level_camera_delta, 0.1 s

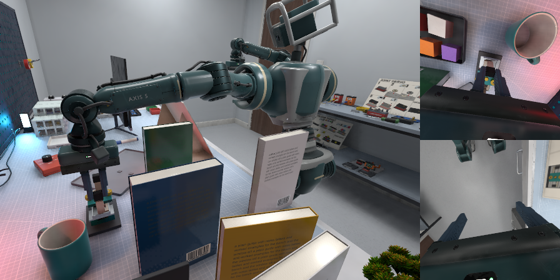R 147 143 1247, 0 100 0, -87 0 -50, 110. L -255 315 413, 0 100 0, -88 0 -48, 19. Base. Camera 432, 2 38 93, 100 -5 0

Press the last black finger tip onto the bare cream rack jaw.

R499500500500500500500 L499511500500500500481 B500500500
